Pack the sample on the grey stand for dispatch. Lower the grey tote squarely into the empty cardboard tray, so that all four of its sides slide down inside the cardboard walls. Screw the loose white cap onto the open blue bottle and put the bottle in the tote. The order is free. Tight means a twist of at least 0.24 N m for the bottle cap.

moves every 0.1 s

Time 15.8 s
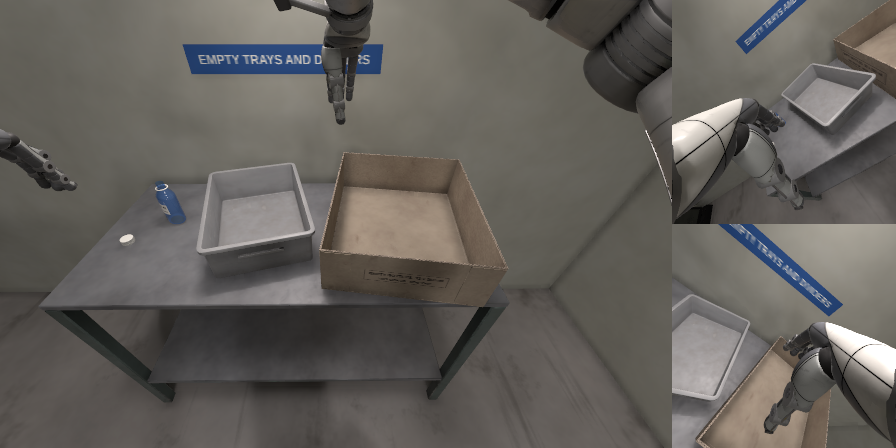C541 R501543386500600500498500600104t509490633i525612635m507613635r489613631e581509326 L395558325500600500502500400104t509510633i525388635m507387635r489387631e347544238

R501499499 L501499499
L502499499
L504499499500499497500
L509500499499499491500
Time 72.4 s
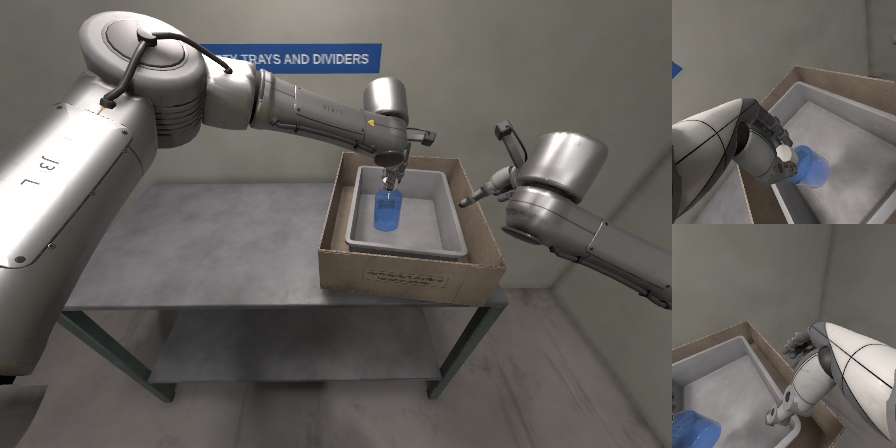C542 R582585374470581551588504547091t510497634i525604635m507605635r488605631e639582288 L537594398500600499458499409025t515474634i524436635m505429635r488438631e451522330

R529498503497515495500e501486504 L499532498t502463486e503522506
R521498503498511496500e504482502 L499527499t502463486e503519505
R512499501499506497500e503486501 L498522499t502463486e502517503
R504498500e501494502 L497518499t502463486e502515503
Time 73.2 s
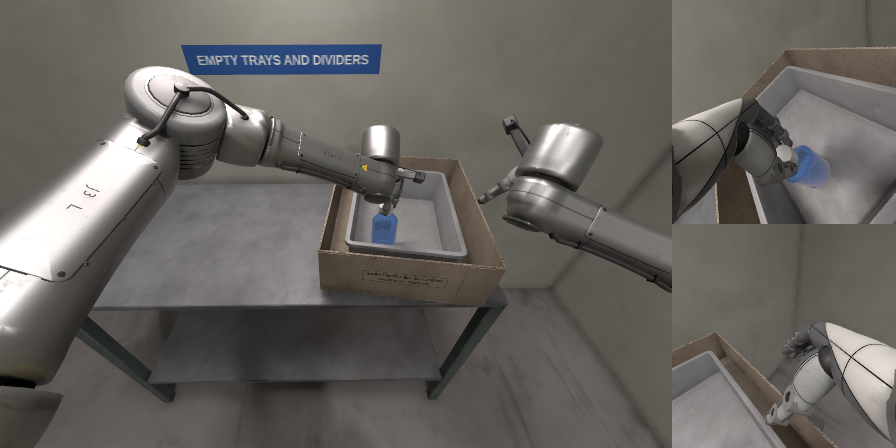C542 R593586376483584552595500531091t510497634i525604635m507605635r488605631e640576288 L537612397499600499458499409025t515474634i524436635m505429635r488438631e451533333

Lt501463486r500500501e502502500
Lt501463486i499518493
R499498499 Lt500466489i499516494m501515494
L499499499t500484496i499507497m501507497r500500499
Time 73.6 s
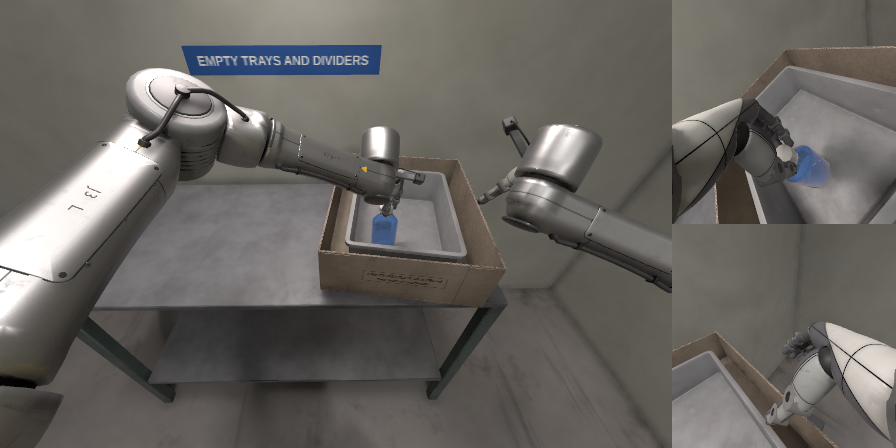C541 R593586376483584552595500531091t510497634i525604635m507605635r488605631e640576288 L537612398499600499458499409025t515474634i526436635m505429635r488437632e451533333

L499500499t500501500i499499500m499500500
L498500499i499499500m499500500
L498500499i499499500m499500500r500499500
Lt500499500i499499500m500499500r500498500
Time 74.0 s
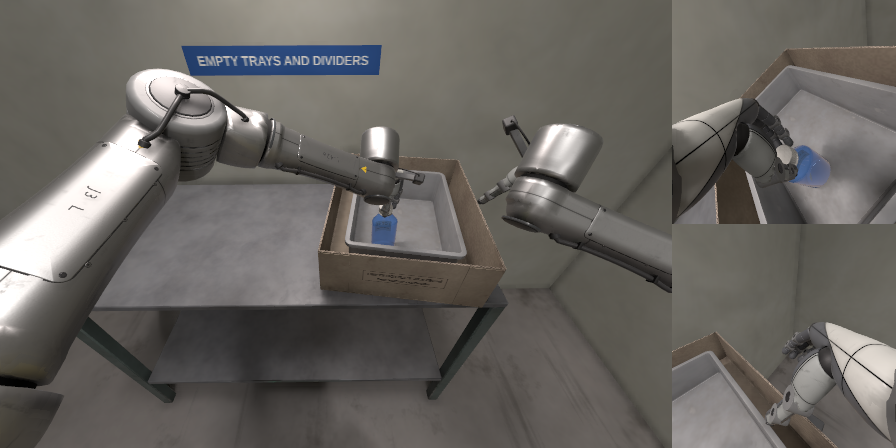C541 R593586376483584552595500531091t510497634i525604635m507605635r488605631e640576288 L537613398499600499458499409029t514477634i525434635m505428635r488437631e451534333

Lt500501500i499498500m500498500r500497500
Lt499504500i499493500m500494500r500493500
Lt499506500i499485500m501490500r500490500
L499499500t499507500i500483500m501489500r500484500
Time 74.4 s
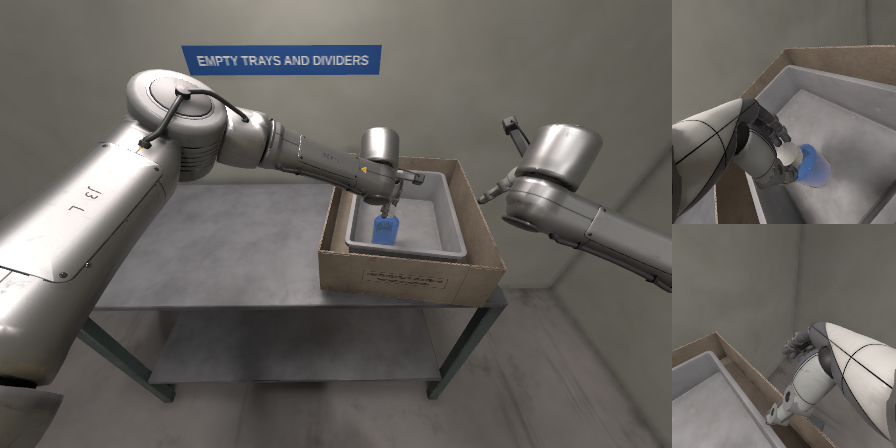C541 R593586376483584552595500531091t510497634i525604635m507605635r488605631e640576288 L537613398499600499458499409043t513481634i524424635m505420635r488428631e451534333

Lt499507500i501486500m501489500
L499494498t499508500i501489500m501490500r501487500
L499487498t499509500i501490501m501490500r500485500
L499479497t498510500i500489501m500489500r500485500
